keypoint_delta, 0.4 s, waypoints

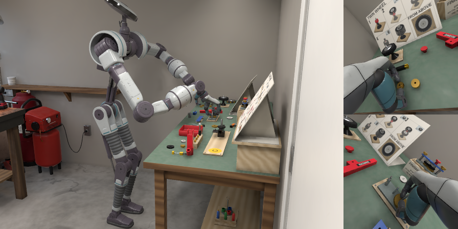R 297 580 2187, 3 100 -1, 99 -3 11, 0, tips 24 44 133, 27 72 135, 9 56 79. L 264 600 2626, 3 100 0, -100 3 -4, 12, tips 24 -35 133, 26 -81 135, 8 -54 93. Base. Camera 1455, 0 25 97, 100 0 0

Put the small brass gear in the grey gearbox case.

R500500500496501499505500500t501514493i503487493m500499501 L499510501t500500500i500500500m500500500 B500500500
